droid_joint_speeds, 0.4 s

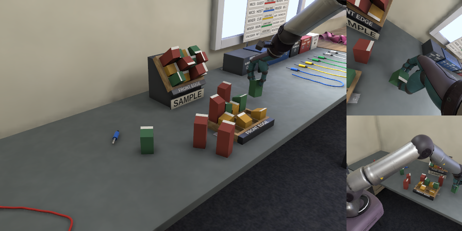R joints 40 67 11 60 8 20 -29, 666 -362 94, -2 1 -100, 96 -29 -2, 33, tips 15 22 124, 23 70 125, 6 70 125, -10 40 60, -21 40 55. Torso joints 755. Base. Camera 96 614 502, 65 -60 -46, -67 -74 0

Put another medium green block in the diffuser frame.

[-0.67, -0.39, -0.76, 0.36, 0.05, 0.32, 1.07, 0.81, 0.000, 0.000, 0.000, 0.000, 0.000, 0.000, 0.000, 0.000, 0.000, 0.000, 0.002, -0.008, -0.001, 0.003, -0.006, 0.000, 0.000, 0.000, 0.000]
